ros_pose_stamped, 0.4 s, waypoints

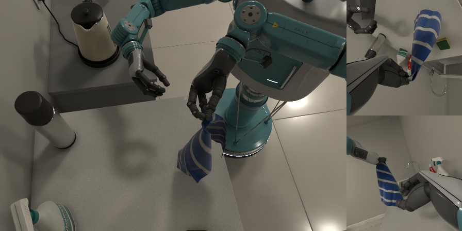R 505 -208 1097, -7 93 -35, 92 19 34, 22, tips 15 28 124, 21 65 125, 4 65 125. L 589 -30 1259, 88 48 3, -37 64 67, 0, tips 13 -47 124, 22 -50 126, 3 -51 125. Camera 829 36 1749, -37 -23 -90, -58 82 3
right_pose: {position: {x: 0.5053, y: -0.2077, z: 1.0967}, orientation: {x: -0.438, y: -0.695, z: -0.459, w: 0.339}}
right_gripper: {position: 0.0223}
right_thumb: {thumb_x: 0.0151, thumb_y: 0.0280, thumb_z: 0.1242}
right_index: {index_x: 0.0210, index_y: 0.0651, index_z: 0.1252}
right_middle: {middle_x: 0.0040, middle_y: 0.0655, middle_z: 0.1251}
left_pose: {position: {x: 0.5891, y: -0.0301, z: 1.2590}, orientation: {x: 0.081, y: 0.693, z: 0.414, w: 0.585}}
left_gripper: {position: 0.0000}
left_thumb: {thumb_x: 0.0126, thumb_y: -0.0466, thumb_z: 0.1237}
left_index: {index_x: 0.0222, index_y: -0.0503, index_z: 0.1257}
left_middle: {middle_x: 0.0034, middle_y: -0.0507, middle_z: 0.1252}

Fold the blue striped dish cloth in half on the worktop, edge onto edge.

right_pose: {position: {x: 0.5052, y: -0.2078, z: 1.0967}, orientation: {x: -0.438, y: -0.695, z: -0.459, w: 0.339}}
right_gripper: {position: 0.0222}
right_thumb: {thumb_x: 0.0155, thumb_y: 0.0283, thumb_z: 0.1242}
right_index: {index_x: 0.0210, index_y: 0.0650, index_z: 0.1252}
right_middle: {middle_x: 0.0036, middle_y: 0.0660, middle_z: 0.1250}
left_pose: {position: {x: 0.5891, y: -0.0300, z: 1.2591}, orientation: {x: 0.081, y: 0.693, z: 0.414, w: 0.585}}
left_thumb: {thumb_x: 0.0206, thumb_y: -0.0835, thumb_z: 0.1014}
left_index: {index_x: 0.0178, index_y: -0.0219, index_z: 0.1092}
left_middle: {middle_x: 0.0051, middle_y: -0.0366, middle_z: 0.1168}
